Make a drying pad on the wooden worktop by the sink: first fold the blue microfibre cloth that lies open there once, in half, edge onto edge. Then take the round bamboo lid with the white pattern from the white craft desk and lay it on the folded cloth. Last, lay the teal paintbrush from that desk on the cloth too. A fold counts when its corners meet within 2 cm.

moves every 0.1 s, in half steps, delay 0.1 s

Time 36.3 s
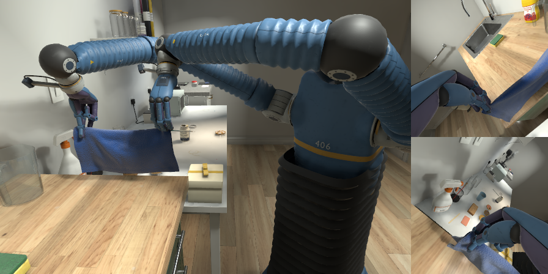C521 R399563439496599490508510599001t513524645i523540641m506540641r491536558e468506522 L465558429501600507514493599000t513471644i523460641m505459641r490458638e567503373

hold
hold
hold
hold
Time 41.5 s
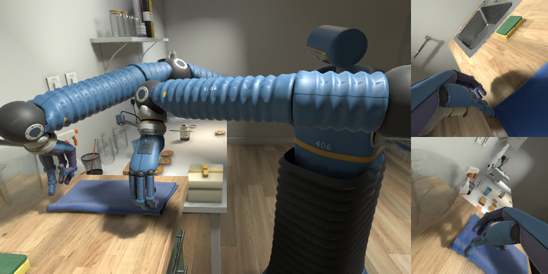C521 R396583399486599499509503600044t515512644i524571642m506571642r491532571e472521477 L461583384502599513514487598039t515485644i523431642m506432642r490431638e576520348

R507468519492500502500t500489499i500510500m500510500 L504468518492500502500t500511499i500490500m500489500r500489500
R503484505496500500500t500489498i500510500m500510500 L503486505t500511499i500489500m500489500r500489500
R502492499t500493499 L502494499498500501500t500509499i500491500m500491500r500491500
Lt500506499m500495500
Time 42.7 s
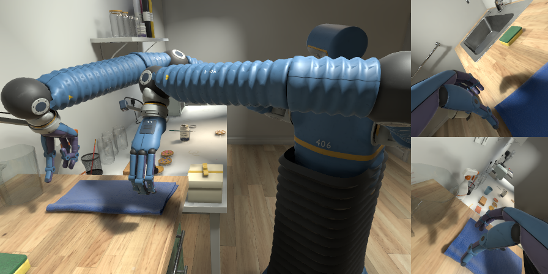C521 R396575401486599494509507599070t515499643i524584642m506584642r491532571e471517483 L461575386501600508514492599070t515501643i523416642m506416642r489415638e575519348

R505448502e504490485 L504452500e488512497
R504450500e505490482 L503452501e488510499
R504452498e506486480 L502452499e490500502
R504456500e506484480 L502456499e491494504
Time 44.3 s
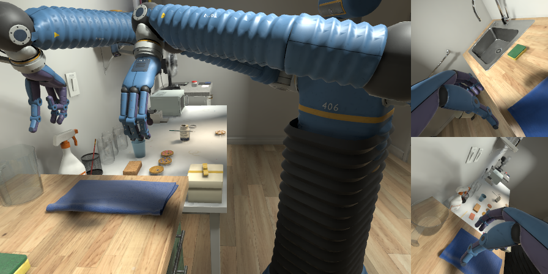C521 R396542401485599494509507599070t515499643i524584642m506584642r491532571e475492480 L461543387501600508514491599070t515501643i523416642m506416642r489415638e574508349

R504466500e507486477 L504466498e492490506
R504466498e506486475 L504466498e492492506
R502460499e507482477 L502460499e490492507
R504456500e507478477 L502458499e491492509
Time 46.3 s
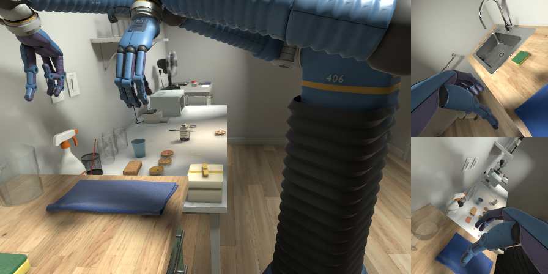C521 R398527408488599493507508599070t515499643i524584642m506584642r491532571e473470489 L464526384501600508516492598070t515501643i523416642m506416642r489415638e575497347

R526530609493490490500 L557510465500510500500e561462450
R530536623492488488500 L564512462500512500500e569454448
R530538627494488487500 L567512458502512499500e572450451
R530538627495490489500 L566514456502512499500e569466455
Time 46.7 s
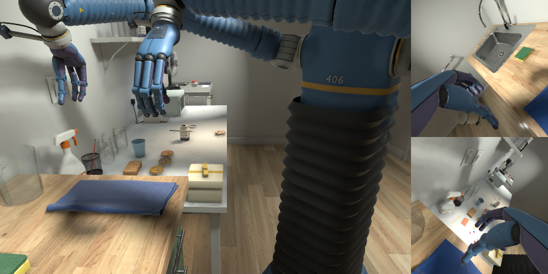C521 R403535432495599488499512599070t515499643i524584642m506584642r491532571e466469521 L476529377502600508524492597070t515501643i523416642m506416642r489415638e590487336

R530540627496492491500 L566516456502510499500e565496455
R528540628497494493500 L564516457500510500500e561514456
R526540627500494496500 L564514457500512500500e562516458
R524540628501496497500 L565516459500512500500
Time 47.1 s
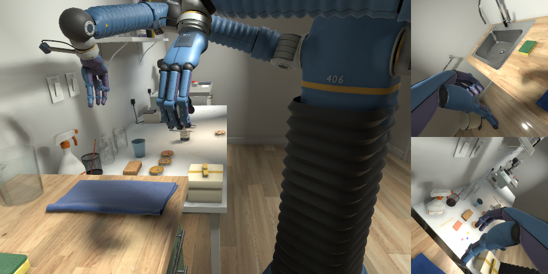C521 R409545458500599485495515599070t515499643i524584642m506584642r491532571e466473551 L489533368502600508532492594070t515501643i523416642m506416642r489415638e605487326

R524538628502496499500 L565516459500512500500
R524538628 L565516459500512500500
R526536627500496500500 L567516458500512500500e568518466
R526538627 L565516459500510500500e568512471
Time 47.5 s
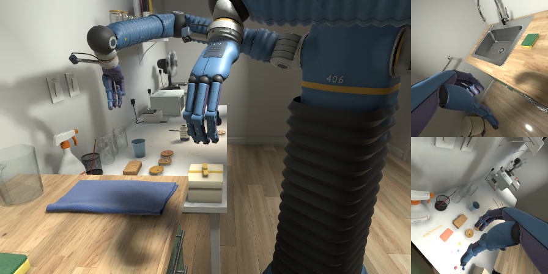C521 R413554485500599485492515599070t515499643i524584642m506584642r491532571e470481578 L502538359503600507540492591070t515501643i523416642m506416642r489415638e620490318

R530536627 L565516459500510500500
R534536625e546550609 L565518459500512500500
R536534626 L564516457500512500500
R537532624502500499500 L564516457500512500500
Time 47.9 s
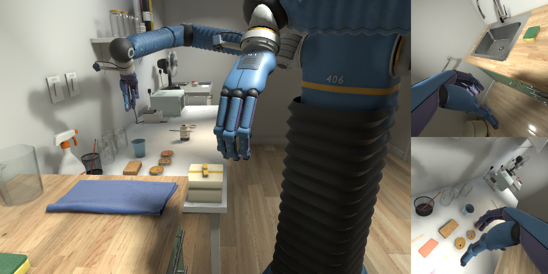C521 R419562512500599485492515599070t515499643i524584642m506584642r491532571e481492603 L515542351503600506547493588070t515501643i523416642m506416642r489415638e637494312

R538534626 L565516459502512499500
R538534626 L565516459499510498500
R542534624 L558514462500510500500
R545532622 L549512468500508500500
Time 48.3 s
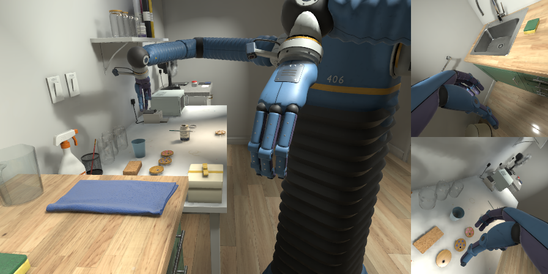C521 R426569535501599485492515599070t515499643i524584642m506584642r491532571e492506620 L526545343504600506554493584070t515501643i523416642m506416642r489415638e649497309

R549532621502502499500e592572581 L536508477500506500500
R554532621504504498500 L523504487
R557532619504504500500 L511500495500502500500
R558532616504504500500 L505498497
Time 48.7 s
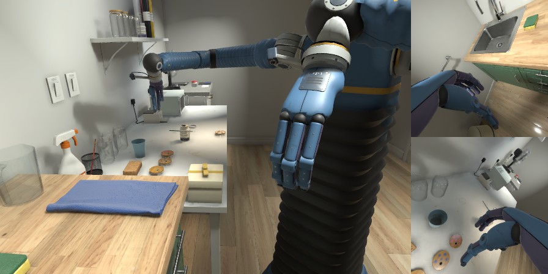C521 R436576561501599486493514599070t515499643i524584642m506584642r491532571e512523638 L532547339504600506557493582070t515501643i523416642m506416642r489415638e659500308

R561532617504504500500
R564532616504506500500e614538551
R572532608504506500500e618538545
R578532603504508500500e619534538 L504498498
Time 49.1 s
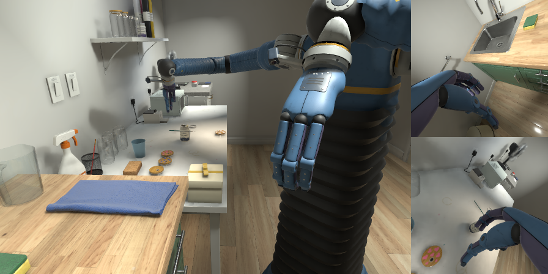C521 R448584585500599489496511599070t515499643i524584642m506584642r491532571e536532650 L533547339504600506557493582070t515501643i523416642m506416642r489415638e660500308

R585532597504510500500e623530533
R589536598504510500500e628520529
R592536594503510501500e629514522
R594536593502510499500e631508517
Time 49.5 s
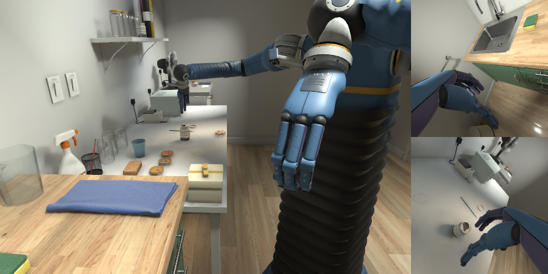C521 R468593609499600491504509600070t515499643i524584642m506584642r491532571e570539659 L533547339504600506557493582070t515501643i523416642m506416642r489415638e660500308

R596538588502510499500e629508508
R597540585502510499500e626504501
R600544579502512499500e626498497
R602548574502512499500e624496491
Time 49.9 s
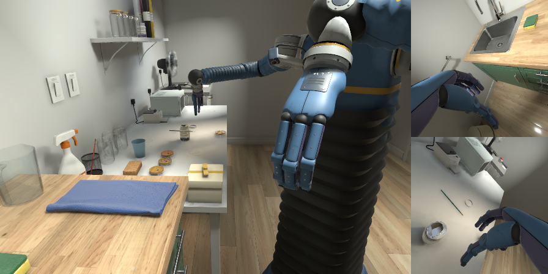C521 R488602627499600492511508599070t515499643i524584642m506584642r491532571e597540659 L533547339504600506557493582070t515501643i523416642m506416642r489415638e659500308

R598548565503512501500e610478491
R591548559501510502500e588428499
R586552553500510500500e556386507
R584556547500510500500e534378506
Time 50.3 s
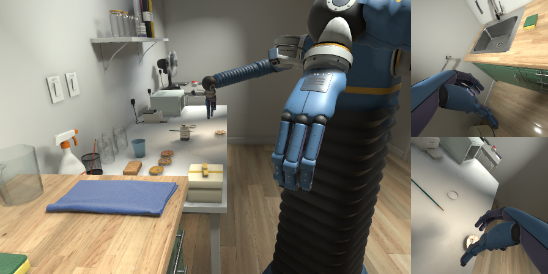C521 R507613640498600493519508598070t515499643i524584642m506584642r491532571e616527659 L533547339504600506557493582070t515501643i523416642m506416642r489415638e659500308

R573552539500510500500e517400503
R561546531500510500500e501424502
R542534520e492448502
R527520512500504500500e490462502
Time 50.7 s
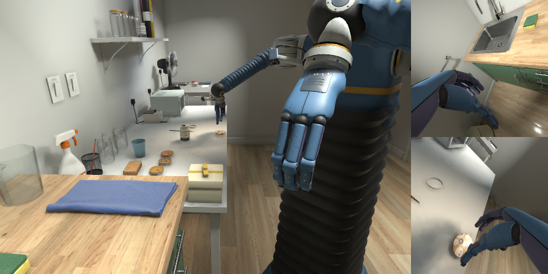C521 R519623646498600493525507597070t515499643i524584642m506584642r491532571e618513659 L533547339504600506557493582070t515501643i523416642m506416642r489415638e659500308

R515508504
hold
hold
hold
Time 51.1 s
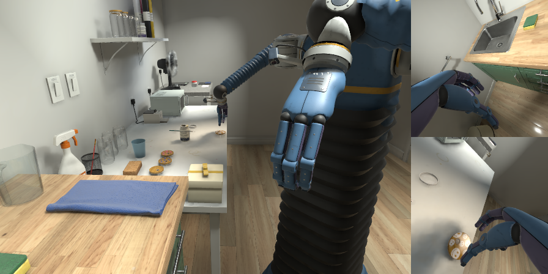C521 R521625647498600493526508596070t515499643i524584642m506584642r491532571e617508660 L533547339504600506557493582070t515501643i523416642m506416642r489415638e659500308

hold
R502496499
R503498501
R502510504e478484504
R503524505502500499500e453466508
R503542505e430460510
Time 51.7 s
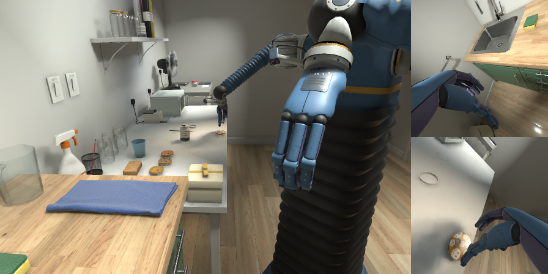C521 R521627648498600493526507596070t515499643i524584642m506584642r491532571e616506660 L533547339504600506557493582070t515501643i523416642m506416642r489415638e659500308

R503552507e414460509
R502546504e424472507
R501530497e444484504
R501516493e459492501
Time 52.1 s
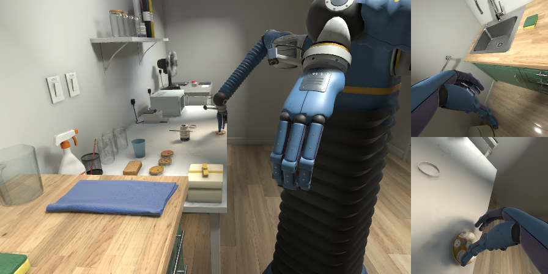C521 R521638649499600493526507596070t515499643i524584642m506584642r491532571e600499662 L532547339504600506557493582070t515501643i523416642m506416642r489415638e659500308

R502508490e461488501
R502504490e462486500
R500504491e467488500
Re478494499
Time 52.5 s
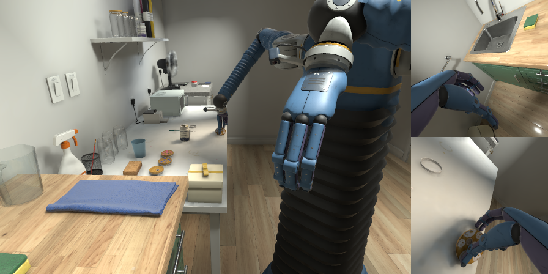C521 R521640647498600493526507596072t514497642i524584642m506584642r491532571e593496662 L533547339504600506557493582070t515501643i523416642m506416642r489415638e659500308

Rt501502500
hold
Rt501502500
hold
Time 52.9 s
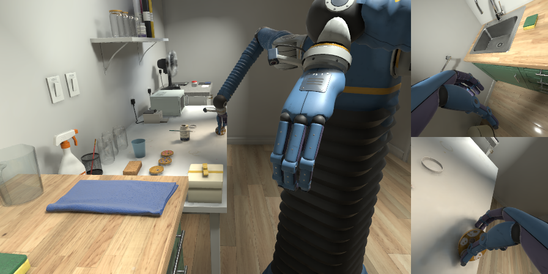C521 R521640646498600493526507596070t515499643i524584642m506584642r491532571e590495662 L532547339504600506557493582070t515501643i523416642m506416642r489415638e659500308

hold
Rt500499500
hold
R502498499t500501500i500498500m500498500
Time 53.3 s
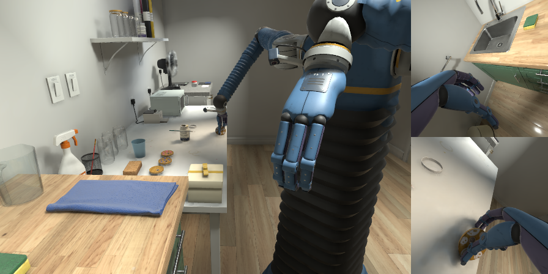C521 R521640646498600493526507596070t515499643i524584642m506584642r491532571e590495662 L533547339504600506557493582070t515501643i523416642m506416642r489415638e659500308

R500496496t500506501r500500499e479492498
R499496494t500509502i500496499m500496499r500500497e468482497
R501496493t500508502i500495499r500500496e465480496
R501498493t500509502i499494499m500494499r500500496e472488497
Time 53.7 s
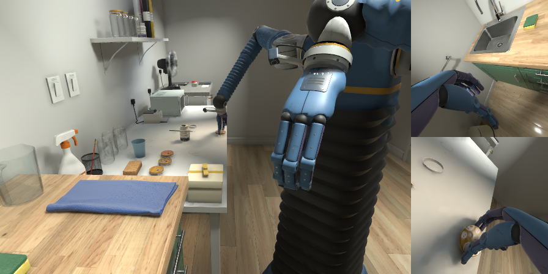C521 R520640646498600493526507596066t515502643i524583642m506583642r491532569e587493661 L533547339504600506557493582070t515501643i523416642m506416642r489415638e659500308

R500498491t500510502i499493500r500501496
R501498493t500511502m500494499r500501497
R501498493t500512502i499493499m500494499r500501497
R501498493t501513502i499492499r500501497
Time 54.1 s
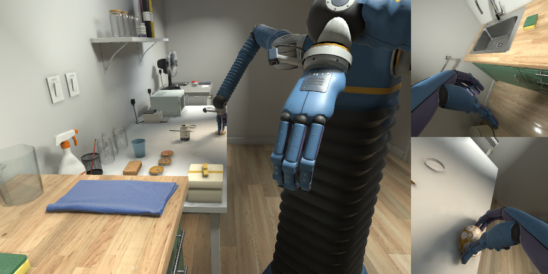C521 R520640644498600493526507596065t515502643i524582642m506582642r491533564e584491661 L533547339504600506557493582070t515501643i523416642m506416642r489415638e659500308

R498498492t501514503m500493499
R498498492t501516503i499492499r500501498
R499498494t501517503i499491499m500492499r500502498
R501498493
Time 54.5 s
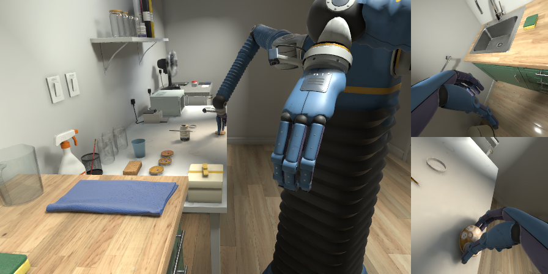C521 R520640643498600493526507596064t515503644i524582642m506582642r491534561e583491661 L533547339504600506557493582070t515501643i523416642m506416642r489415638e659500308

R500498491t501518503i499490499m500491498r500501498
R500498491
R498496492
R498496492
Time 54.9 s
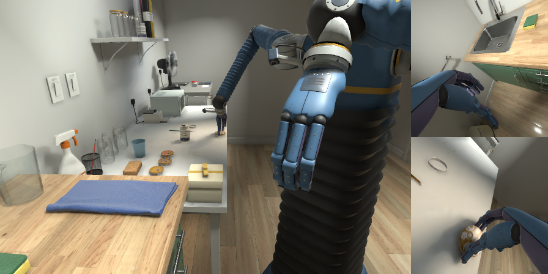C521 R519640641498600493526507596064t515503644i524582642m506581642r491535559e582491661 L533547339504600506557493582070t515501643i523416642m506416642r489415638e659500308

R498496492
R500496491
R500496491
R501496493
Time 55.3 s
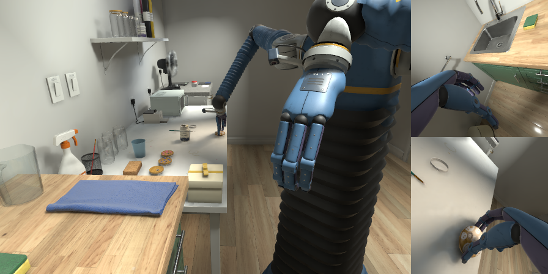C521 R519639639498600493526507596063t515504644i524581642m506581642r491535558e581491661 L533547339504600506557493582070t515501643i523416642m506416642r489415638e659500308

R500496496
R502498499t501518502r500501499
R502500499t501517501i500492499m500493499
R501498502t501517501i500491499m500492499
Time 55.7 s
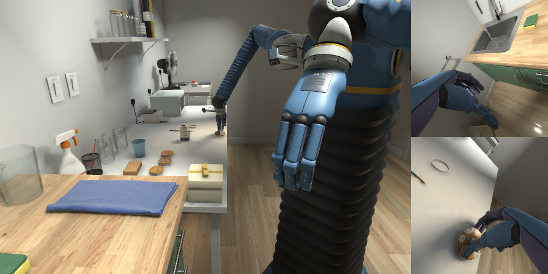C521 R519638639498600493526507596047t514513645i523575642m506575641r491536558e581491661 L533547339504600506557493582070t515501643i523416642m506416642r489415638e659500308

R501496502t502516501i499491499m500491499e500506500
Rt502516500i499490498m500491498
Rt502515500i499490498m500491498
R502498499t501513500i500491499m500492499
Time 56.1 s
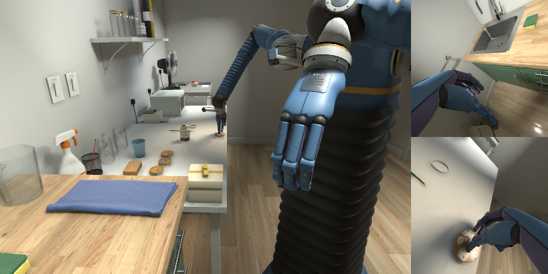C521 R519638639498600493526507596026t515526645i523566640m506566640r491536558e582491661 L533547339504600506557493582070t515501643i523416642m506416642r489415638e659500308

Rt501512500i500492500m500492500
Rt501512499i500493500m500493500
R503500501t501510498i500494499m500493499
Rt500510498i500494499m500494499
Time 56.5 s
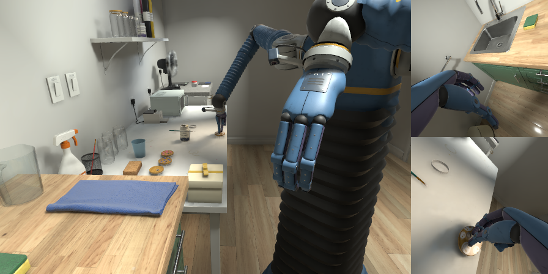C521 R519638639498600493526507596002t516539645i523555640m506556639r491536558e582491661 L533547339504600506557493582070t515501643i523416642m506416642r489415638e659500308

Rt500510498i499493499m500493499
R502496499t500510498i499492499m500493499
Rt501510498i499492499m500493500
Rt501511498i499492498m499493499
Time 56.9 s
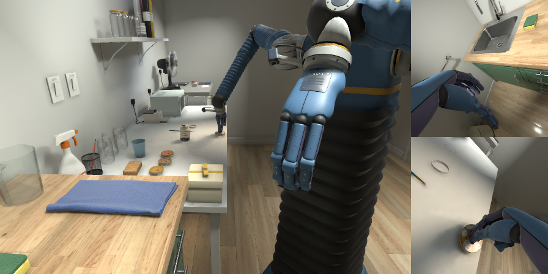C521 R519638638498600493526507596000t515542644i523551640m506551639r491536558e582491661 L532547339504600506557493582070t515501643i523416642m506416642r489415638e659500308

Rt501513498i499491498m499493499
Rm499493498
Rt501513497
R503494501t500508499i499496499m500496499r500498503
R503490501t500498500i500499500m501500501r500496508
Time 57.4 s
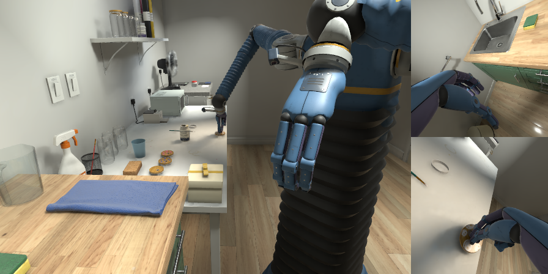C521 R519638639498600493526507596000t515540643i523549641m505547640r491536558e582491661 L533547339504600506557493582070t515501643i523416642m506416642r489415638e659500308

R503484501t499489501i501506501m501507502r500498507
R503482501t499493500i501502501m501503502r500497509
R503486501t499492500i500505501m500505501r500499506
R503490503t500497500i500502500
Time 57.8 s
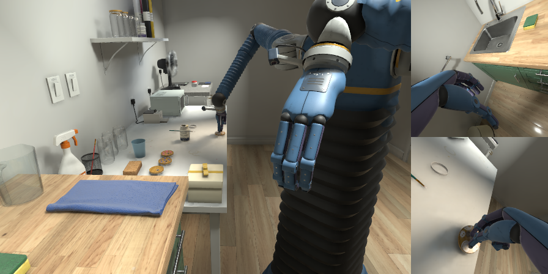C521 R519635639498600493526507596006t514531644i524552642m507551642r491531569e583489661 L533547339504600506557493582070t515501643i523416642m506416642r489415638e659500308

R504494505t500494500i500505500m500505500
R505496506t501499500i500501500m500502500
R505498506t501496500i500503500m500504500
R505498506t500498500i499501500m500501500
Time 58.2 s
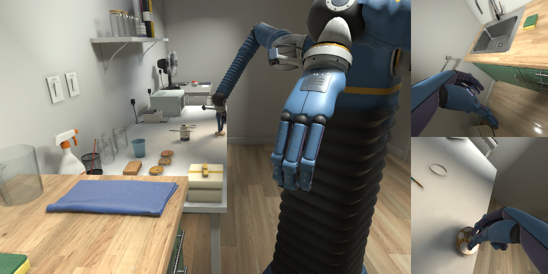C521 R519635640498600493526507596012t515528644i524556642m506556642r491532570e584488660 L533547339504600506557493582070t515501643i523416642m506416642r489415638e659500308

R504498505t500494500i500504500m500505500
R504496505t500498500i500501500m500501500
R504496505t500495500i500504500m500504500
R503496507t500498500i500501500m500501500
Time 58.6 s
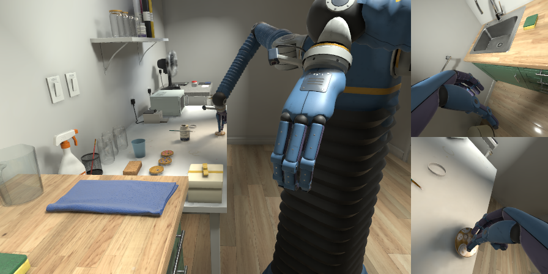C521 R520635641498600493526507596020t515525644i524559642m506559642r491532570e584488660 L533547339504600506557493582070t515501643i523416642m506416642r489415638e659500308

R503498507t500495500i500504500m500505500e507506501
R505498506t500498500i500501500m500501500e507504501
R504498505t500495500i500504500m500504500e496494500
R504496505t500498500i500501500m500501500e483486497
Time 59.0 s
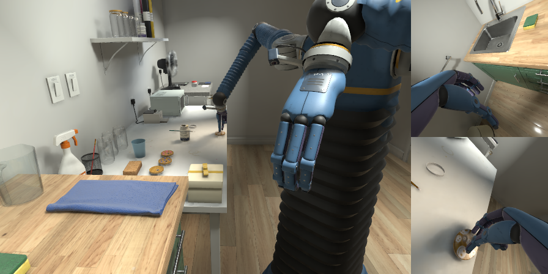C521 R520635642498600493526507596026t515521644i524562642m506562642r491532570e586488660 L533547339504600506557493582070t515501643i523416642m506416642r489415638e659500308

R503496505t500495500i500504500m500504500e486488498
R503496507t500499500i500501500m500501500e493492499
R505496506t500496500i500505500m500504500e500498500
R505498506t500493500i500507500m500507500
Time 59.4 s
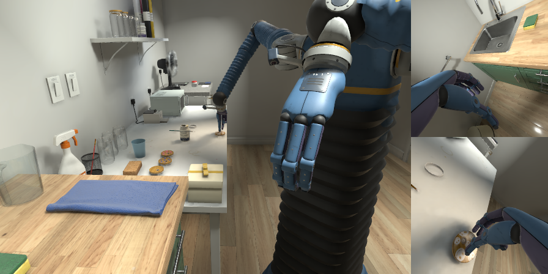C521 R520635644498600493526507596033t515517644i524565642m506565642r491532570e583485660 L532547339504600506557493582070t515501643i523416642m506416642r489415638e659500308

Rt500490499i500510500m500510500
R503496503t500489499i500510500m500511500
Rt500489499i500511500m500511500
Rt500491499i500509500m500509500
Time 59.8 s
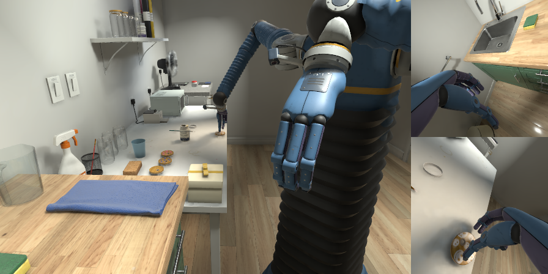C521 R521635645498600493526507596056t515506644i524577642m506577642r491532570e584485660 L533547339504600506557493582070t515501643i523416642m506416642r489415638e659500308

Rm500505500
Ri500502500
hold
R502502499
R502508499
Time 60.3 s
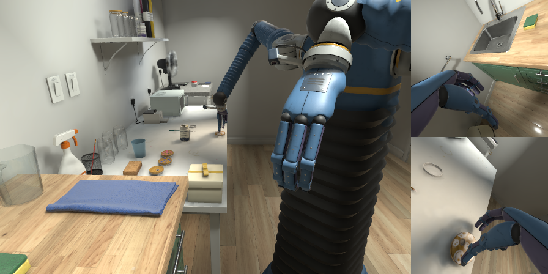C521 R521635645498600493526507596070t515499643i524584642m506584642r491532570e584485660 L533547339504600506557493582070t515501643i523416642m506416642r489415638e659500308

R501512497
R500514496
R502512495
R501508493
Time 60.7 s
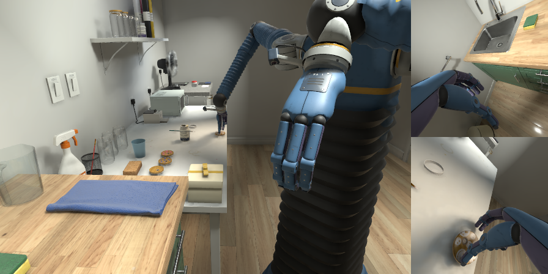C521 R520638644498600493526507596070t515499643i524584642m506584642r491532570e582487660 L533547339504600506557493582070t515501643i523416642m506416642r489415638e659500308

R500506491
R500506491
R499504494t501501500
R500502496t501502500e496510502
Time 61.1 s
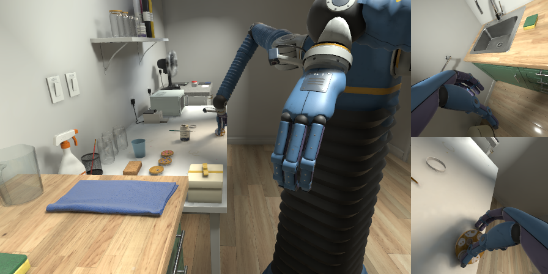C521 R520640642498600493526507596072t514497642i524584642m506584642r491532570e580489660 L533547339504600506557493582070t515501643i523416642m506416642r489415638e659500308

R501500497t501502500
hold
hold
hold
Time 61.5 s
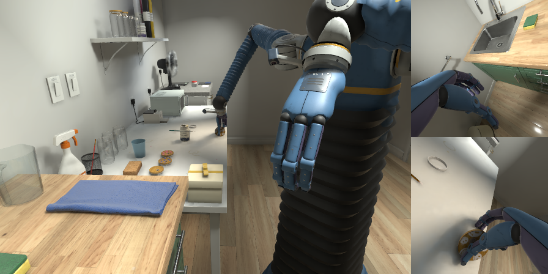C521 R520641642498600493526507596069t515500643i524584642m506584642r491532570e579490661 L533547339504600506557493582070t515501643i523416642m506416642r489415638e659500308

Rt500499500
R502498499
Rt500500499i500499500m500499500
Rt500502501
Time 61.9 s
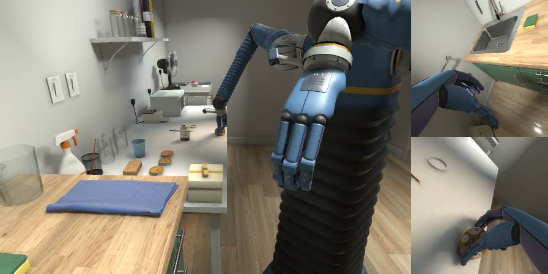C521 R520641642498600493526507596070t515499643i524584642m506584642r491532570e579490661 L533547339504600506557493582070t515501643i523416642m506416642r489415638e659500308

R502498499t500507502i500497500m500497500r500500499
R502498495m500497499r500500497
R501498493t500506501i500497499m500497499r500500496
R501496493t500505500i500497499m500497499r500500496
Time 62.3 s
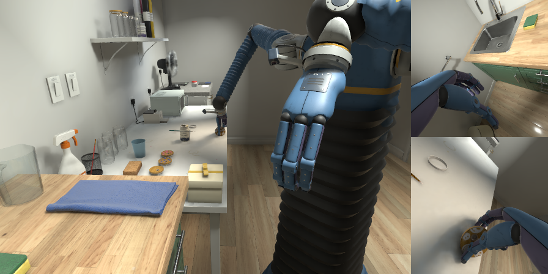C521 R520641641498600493526507596063t515504644i524581642m506581642r491532569e579490661 L533547339504600506557493582070t515501643i523416642m506416642r489415638e659500308

R499496494t500504500i500497500m500497500r500501497
R499496494t500504500i500497500m500496500
R501498493t500504501i500496500m500496500
R501498493t500505501i500496500m500496500
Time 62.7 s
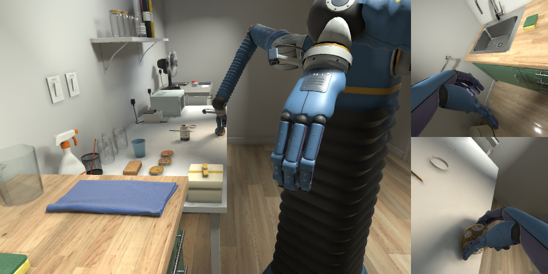C521 R519641640498600493526507596054t515509644i524578642m506577641r491533565e578490660 L533547339504600506557493582070t515501643i523416642m506416642r489415638e659500308

R500496491t500505501i500496500m500496500
R500496491t500505500i499496500m500496500r500500499
R500496491t500506500i499495499m500496499
R499496494t500507500i499495499m500496499r500501498
